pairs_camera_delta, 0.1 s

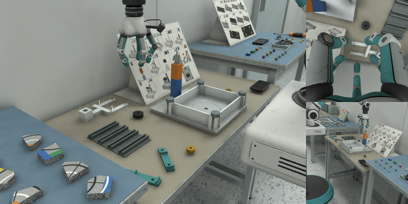R -60 -149 953, 1 91 42, -99 7 -14, 66, tips 0 -41 147, 39 -12 147, 24 33 147, -24 33 147, -39 -13 146. Base. Camera 471, 0 -91 -42

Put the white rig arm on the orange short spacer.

position x=-26 y=+15 z=-4 rotation rx=+0.0 ry=+7.8 rz=+4.1 grip=+1 thumb thumb_x=+0 thumb_y=+1 thumb_z=-1 index index_x=+0 index_y=+0 index_z=+0 middle middle_x=+0 middle_y=+0 middle_z=+0 ring ring_x=+0 ring_y=+0 ring_z=+0 little little_x=+0 little_y=+0 little_z=+0 | base forward=+0 left=+0 turn_left=+0.0
